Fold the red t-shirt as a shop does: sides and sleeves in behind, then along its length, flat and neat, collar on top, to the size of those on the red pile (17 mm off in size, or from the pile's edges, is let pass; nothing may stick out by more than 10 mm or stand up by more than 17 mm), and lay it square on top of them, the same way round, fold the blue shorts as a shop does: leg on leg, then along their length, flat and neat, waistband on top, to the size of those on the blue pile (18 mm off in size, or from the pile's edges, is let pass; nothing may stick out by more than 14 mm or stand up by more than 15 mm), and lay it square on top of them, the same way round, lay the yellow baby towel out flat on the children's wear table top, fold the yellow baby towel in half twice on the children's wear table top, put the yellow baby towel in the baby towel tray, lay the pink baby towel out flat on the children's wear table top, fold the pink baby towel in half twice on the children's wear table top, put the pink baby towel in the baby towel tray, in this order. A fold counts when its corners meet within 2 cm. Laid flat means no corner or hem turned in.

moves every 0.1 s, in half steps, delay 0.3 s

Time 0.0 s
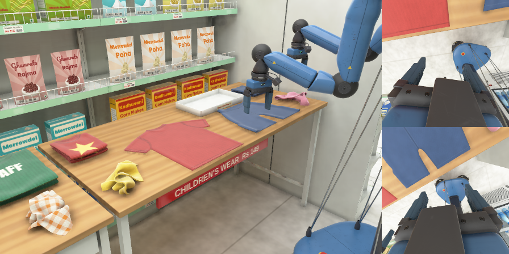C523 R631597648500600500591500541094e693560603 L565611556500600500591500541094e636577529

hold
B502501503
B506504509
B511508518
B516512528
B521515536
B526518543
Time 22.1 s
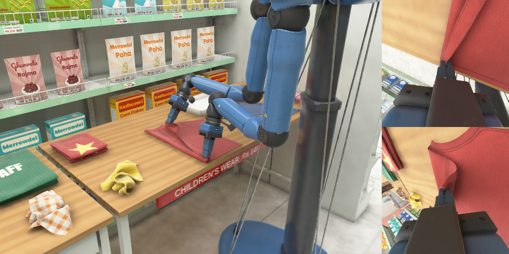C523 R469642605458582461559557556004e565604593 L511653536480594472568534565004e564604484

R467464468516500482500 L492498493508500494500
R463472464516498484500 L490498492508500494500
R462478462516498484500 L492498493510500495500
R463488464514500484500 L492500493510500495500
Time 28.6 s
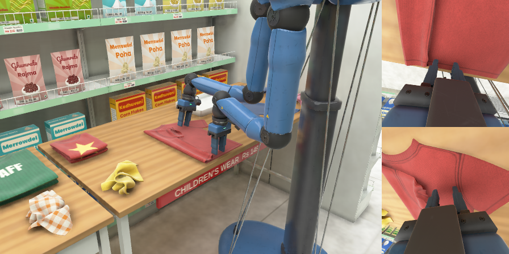C523 R487655623481597482570526566036e567604593 L526656551497600498573503569036e565604482

R510464508504500495500 L506470508506500496500
R508464507504500495500 L506470506506500496500
R506470506504500495500 L506474502
R503482503 L502486501501500498500
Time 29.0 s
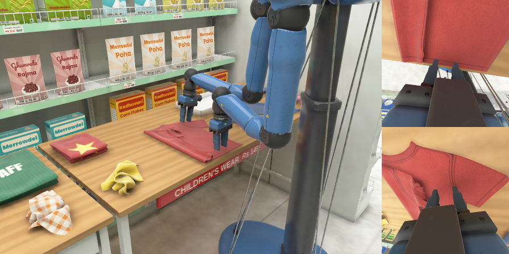C523 R490648626486598487571519567036e566604593 L528649553502600503573497569036e565604482

L502496501
hold
L500500500
R498500499500500500495
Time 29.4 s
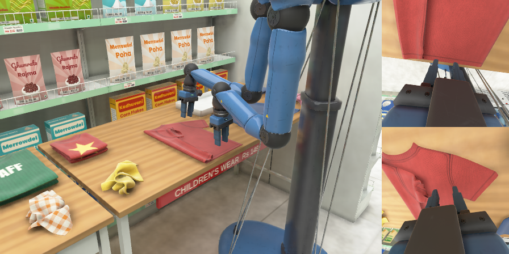C523 R491644626488599488571517568036e565604594 L529647553503600504572495569036e564604483

R491500490
R483500482500500500488
R479500474
R476500471500500500479
R473500468
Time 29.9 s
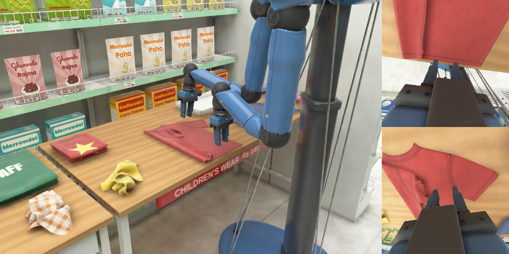C523 R489645625488599488572517568036e564604594 L529647553503600503572495569036e564604483

R470500464500500500472
R468500464
R466500463499500502484
R464502463
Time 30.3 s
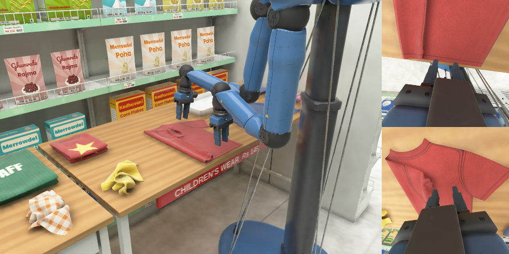C523 R484645618488599488572517568023e562604594 L529647553503600503572495569036e564604483

R462504464497500501500
R462510464497500503500
R462516462
R470520469497500503500
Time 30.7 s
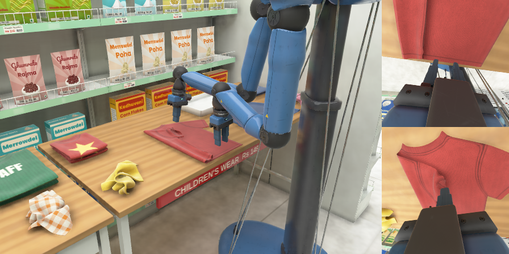C523 R475645609488598488572517568000e557603594 L529647553503600503572495569036e564604483

R481524481497500503500
R491526490497500503500
R499526497496500505500
R501526503
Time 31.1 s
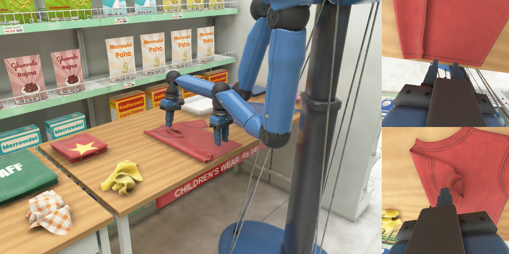C523 R468650602486598486571520567000e554602594 L528647553503600503572495569036e564604483

R503524503497500503500
R506514506
R509506510
R511500510
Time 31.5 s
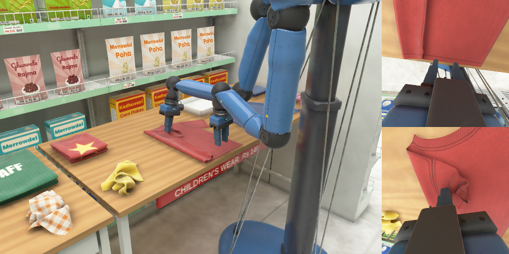C523 R468655602483597484571523567000e555603594 L529647553503600503572495569036e564604483

R513498513
R512500515
R514500515
R518500516
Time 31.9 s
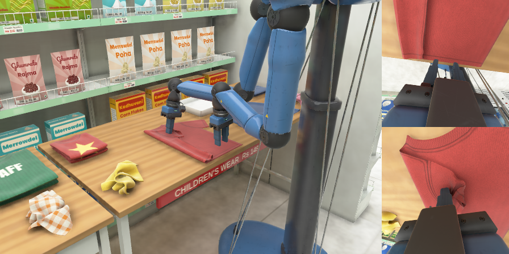C523 R470657604483597483570524567000e557603594 L528647553503600503572495569036e564604483

R520502517
R520500517
R519500519
R521500520
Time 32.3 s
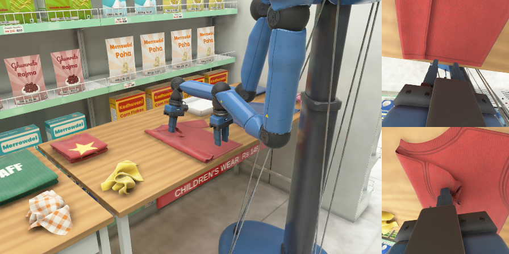C523 R473657608483597483570524567000e560603594 L528647553503600503572495569036e564604483

R522500522
R522500522
R523500520
R521500520
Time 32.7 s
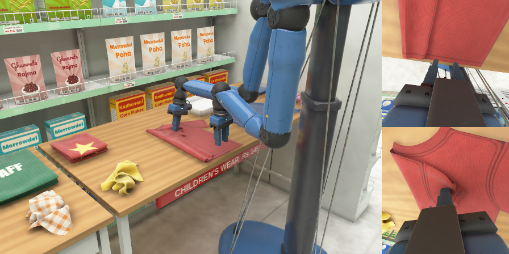C523 R478657612483597483570524567000e563604593 L529647553503600503572495569036e564604483

R520500522
R520500522
R521498520
R520492517503500499500
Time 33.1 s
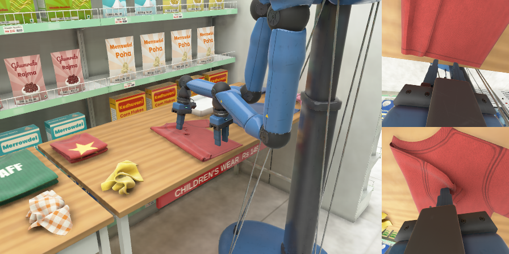C523 R483657617483597483570524567000e565604593 L529647553503600503572495569036e564604483

R518486516504500495500
R516478516504500493500
R515468513506500496500
R515468511506500496500
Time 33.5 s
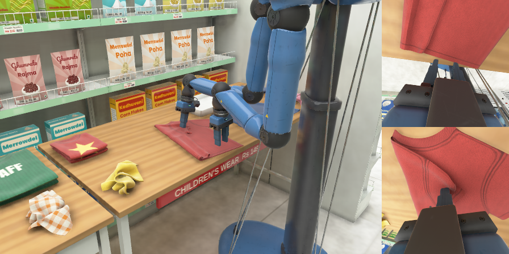C523 R487656621483597484571523567000e567604593 L529647553503600503572495569036e564604483

R511474510
R506484506501500498500
hold
hold
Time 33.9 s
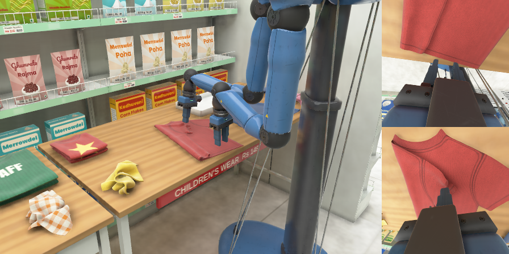C523 R490649624487598488571518568000e567604593 L529647553503600503572495569036e564604483

hold
R504502501501500498514
R508504503503500499513
R509506503
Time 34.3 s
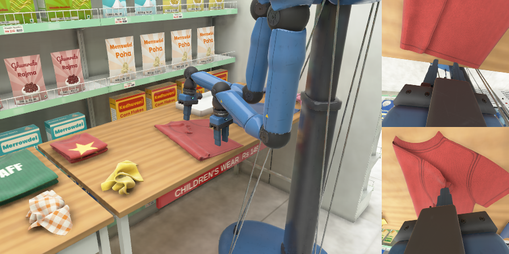C523 R491648624488598488571518568000e567604593 L528647553503600503572495569036e564604483

R509506503501500498523
R509508503
R508510503503500499518
R506512502
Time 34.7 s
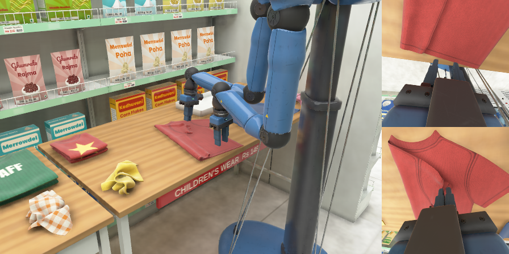C523 R493649625489599489572516568013e568604592 L529647553503600503572495569036e564604483

R504514501503500499500
R504514501
R502514501
R500516500
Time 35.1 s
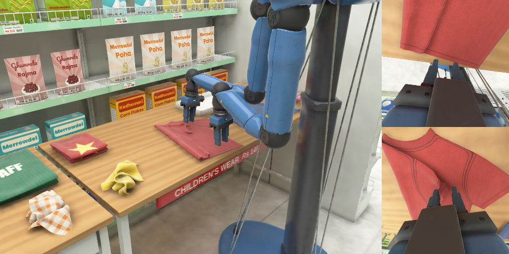C523 R494653626490599490572514568031e569604592 L529647553503600503572495569036e564604483

R500516500
R500514500
R500510500
hold
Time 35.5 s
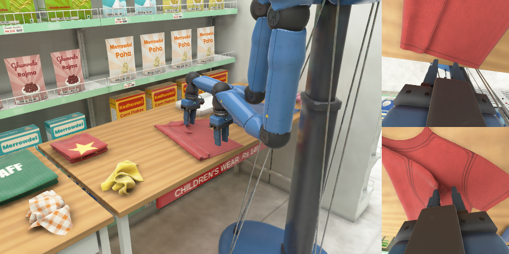C523 R494656626490599490572514568031e569604591 L529647553503600503572495569036e564604483

hold
hold
R499500497500500500496
R499500497500500500492
R499500497
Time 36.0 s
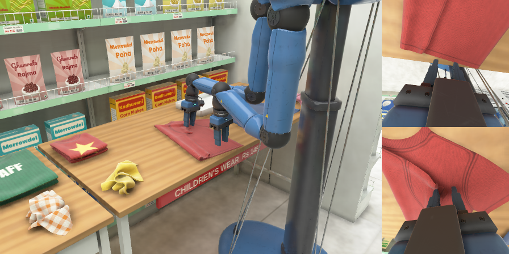C523 R494657626490599491572514568031e569604591 L529647553503600503572495569036e564604483

R497500497500500500488
hold
R496500499500500500495
R497500497
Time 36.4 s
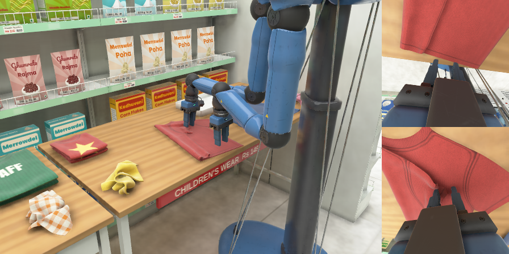C523 R494657625490599491572514568019e569604591 L529647553503600503572495569036e564604483

R497500497500500500497
R499500497
R499500497500500500497
R499500497
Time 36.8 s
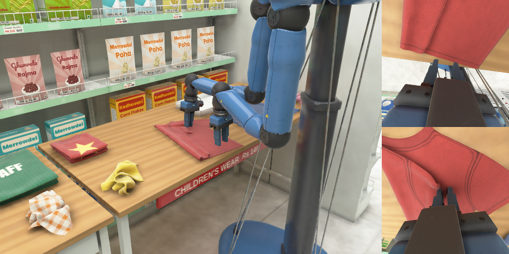C523 R493657625490599491572514568011e569604592 L529647553503600503572495569036e564604483

R496500499500500500497
R496500499
R497500497
hold
